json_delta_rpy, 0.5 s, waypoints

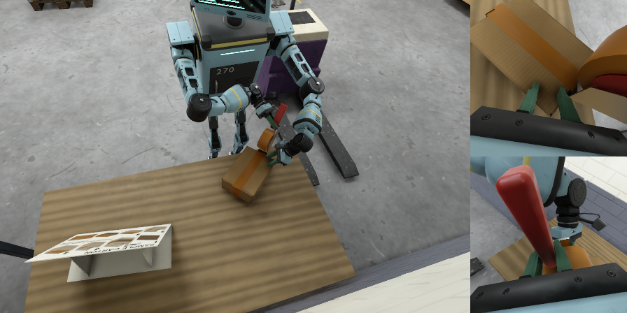R 437 116 239, 84 36 -40, 53 -65 54, 22. L 554 54 120, -19 -54 -82, -94 34 0, 35. Base. Camera 1065 -351 1115, -49 21 -84, 30 95 5

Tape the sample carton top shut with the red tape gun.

{"right": {"position": {"x": 12.8, "y": -27.0, "z": 87.7}, "rotation": {"roll": 6.5, "pitch": 5.3, "yaw": 0.2}, "grip": 0.00}, "left": {"position": {"x": -0.3, "y": 2.2, "z": -8.9}, "rotation": {"roll": 0.8, "pitch": 0.0, "yaw": 0.1}, "grip": 0.33}, "base": {"forward": 0.1, "left": 0.1, "turn_left": 0.0}}
